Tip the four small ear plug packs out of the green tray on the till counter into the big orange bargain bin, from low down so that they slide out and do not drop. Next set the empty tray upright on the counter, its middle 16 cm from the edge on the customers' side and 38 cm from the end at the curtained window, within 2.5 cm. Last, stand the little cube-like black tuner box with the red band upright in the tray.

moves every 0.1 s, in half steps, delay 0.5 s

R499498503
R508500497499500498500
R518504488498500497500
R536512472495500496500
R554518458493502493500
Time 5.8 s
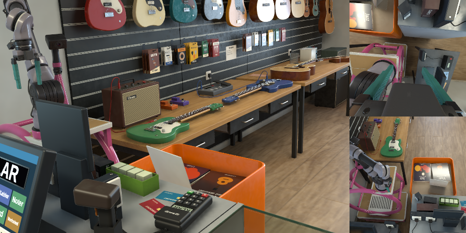C515 R348564635500600500437500423080e313486724

R574522442490502488500
R591524431487502484500
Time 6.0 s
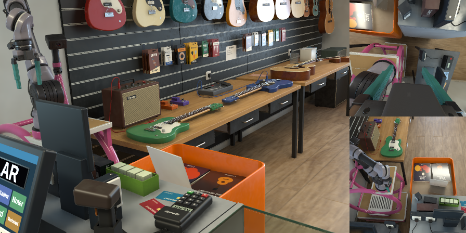C515 R348564634501600500437500423080e313485724

R602528422486502485500
R607530419485502484500
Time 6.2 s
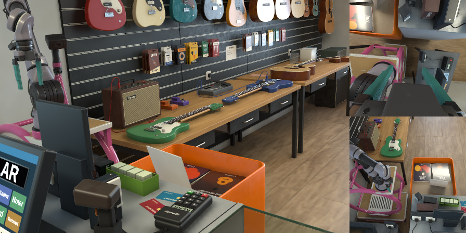C515 R352565632502600499437500423080e315484721

R612530415484502482500
R614530414484502482500
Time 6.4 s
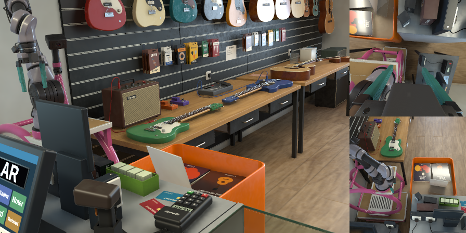C515 R359568626506600496436500423080e318481715

R614532414484502482500
R607534416484502482500
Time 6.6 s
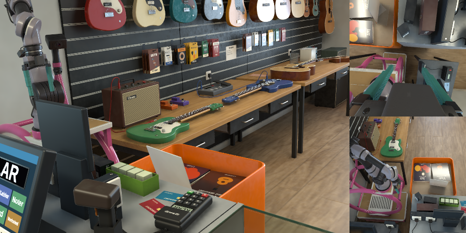C515 R372572615512599490435500424080e324478707

R604532418484502482500
R604530418484502482500
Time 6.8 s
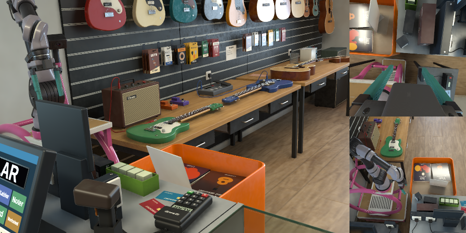C515 R384575607517597485435500424080e331476699

R602532419485502481500
R601538420486502483500
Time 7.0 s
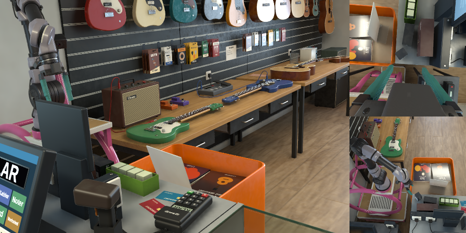C515 R393578600521596481435500424080e339475690

R594548424487502487500
R589558428488502489500
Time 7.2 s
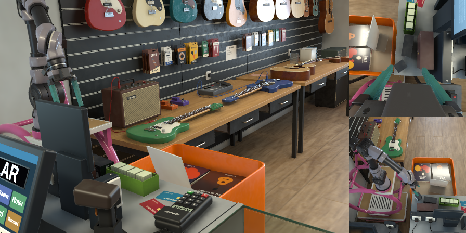C515 R404582591527593476434500425080e347475682

R579568434491500489500
R571576437493500493500
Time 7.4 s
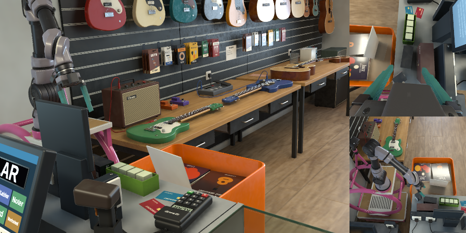C515 R415585583532590472434500425080e356476674

R559576445
R550570456
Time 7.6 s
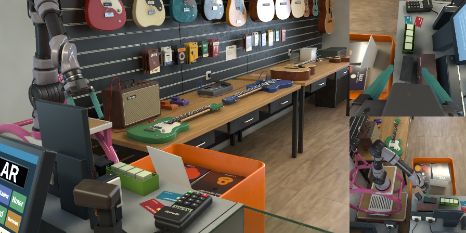C515 R425591574536588468433500426080e365479666

R537556469
R526540478
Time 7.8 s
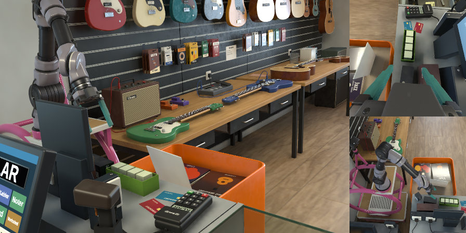C515 R433598567539585465433500426080e372483657

R514522489
R506506498499500498500
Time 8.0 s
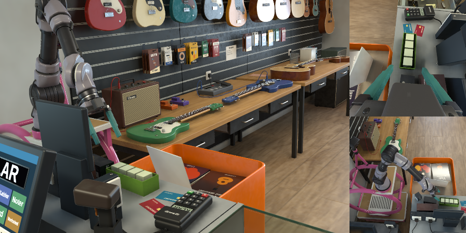C515 R441608560540585464433500426080e378488648

hold
hold
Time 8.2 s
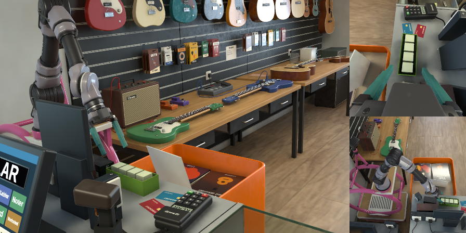C515 R444613558540585464433500426080e382493642

hold
hold
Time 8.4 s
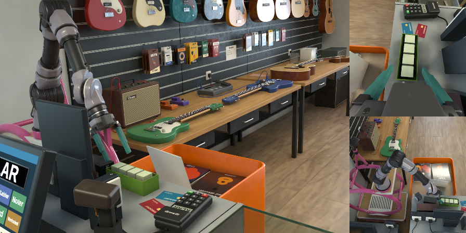C515 R446616556540584464433500426080e383495639

hold
R501494504
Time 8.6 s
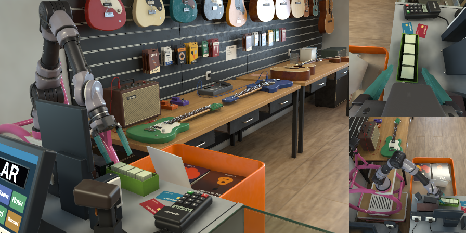C515 R446616556540584464433500426080e382495638

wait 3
R500508500
R503522498
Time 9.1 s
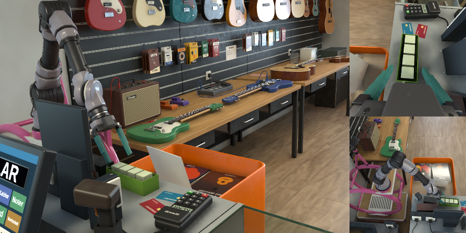C515 R446616556540584464433500426080e382495638

R506540494
R509550492
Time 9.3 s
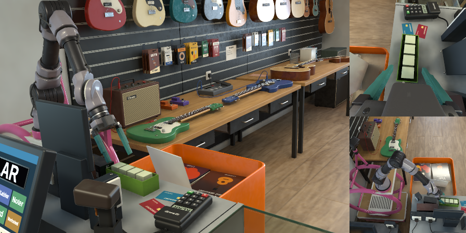C515 R446616556540584464433500426080e382495639

R510556489
R512552490
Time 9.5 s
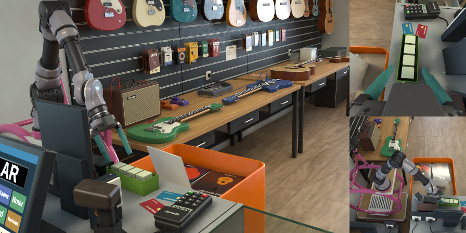C515 R446617556540584464433501426080e382495638

R510542493
R507528496
